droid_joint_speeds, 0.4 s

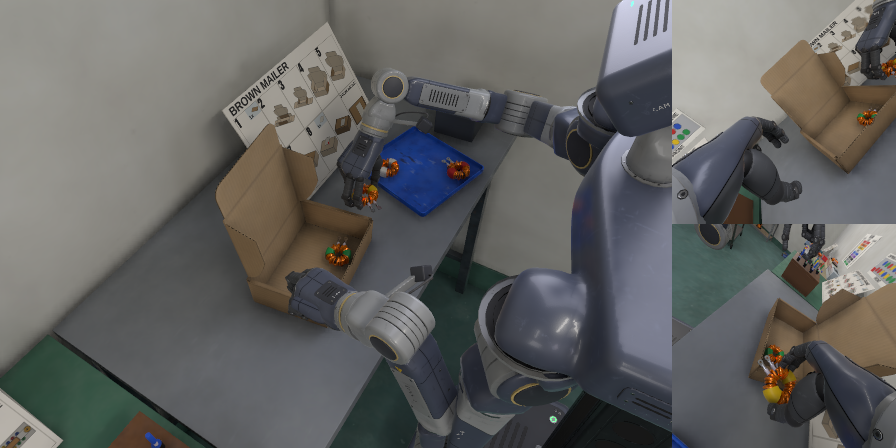R joints 44 64 -68 85 90 -84 -50, 493 -135 112, 0 0 -100, 11 99 0, 51, tips 15 13 124, 24 78 125, 6 79 125, -10 42 56, -22 42 51. L joints 34 17 -19 144 27 -102 -5, 397 199 198, 33 -7 -94, -92 20 -34, 60, tips 15 -9 124, 24 -84 125, 6 -85 125, -10 -41 66, -21 -39 60. Torso joints 559. Base. Camera 100 550 922, 38 -54 -75, -86 -51 -6

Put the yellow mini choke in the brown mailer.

[-0.47, 0.00, -0.12, 0.16, -0.43, 0.41, 0.92, 0.62, 0.004, 0.001, 0.003, 0.000, 0.000, 0.000, 0.000, 0.000, 0.000, 0.000, 0.000, 0.000, 0.000, 0.000, 0.000, 0.00, 0.00, 0.00, 0.00, 0.00, 0.00, 0.00, 0.37, 0.000, 0.000, 0.000, 0.000, 0.000, 0.000, 0.000, 0.000, 0.000, 0.000, 0.000, 0.000, 0.000, 0.000, 0.000, 0.000, 0.000, 0.000, 0.000]
